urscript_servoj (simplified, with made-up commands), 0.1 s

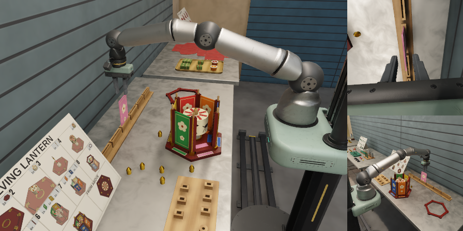R joints 0 64 -4 38 4 78 -93, 759 -16 1016, 1 0 -100, 100 0 1, 28. Torso joints 594. Base. Camera 323 952 1514, 18 -84 -52, -98 -20 0
servoj([0.0000, 1.1196, -0.0738, 0.6572, 0.0722, 1.3613, -1.6183])
rq_move(190)
set_torso([0.594])
set_base([0.000, 0.000, 0.0000])

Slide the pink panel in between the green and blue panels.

servoj([-0.0007, 1.1171, -0.0727, 0.6790, 0.0715, 1.3393, -1.6204])
